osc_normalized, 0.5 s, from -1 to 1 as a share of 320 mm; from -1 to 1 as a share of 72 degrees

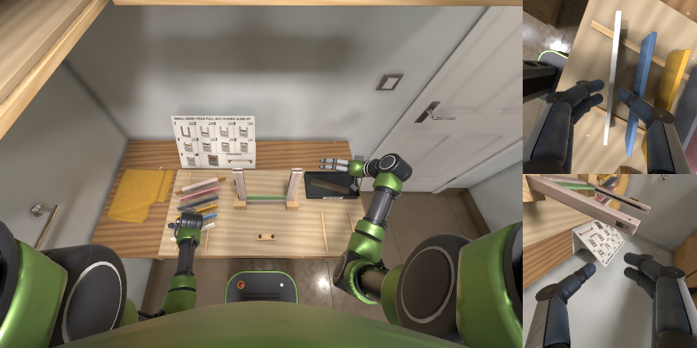R 536 -249 342, 33 88 -35, -33 45 83, 39, tips 0 -29 145, 12 28 146, -12 27 146. L 354 316 74, -14 16 -98, 92 37 -7, 18, tips 0 19 146, 12 -16 146, -12 -17 147. Base. Head 0 60. Camera 99 -1 1042, 49 0 -87, 0 -100 0

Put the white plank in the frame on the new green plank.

[0.000, 0.000, 0.000, 0.000, 0.000, 0.000, 0.37, 0.000, 0.000, 0.000, 0.000, 0.000, 0.000, 0.000, 0.000, 0.000, 0.005, 0.003, -0.032, 0.000, 0.000, 0.000, 0.95, 0.000, -0.033, -0.008, 0.000, 0.023, -0.005, 0.000, 0.025, -0.006, 0.000, 0.000, 0.000, 0.000, 0.000]
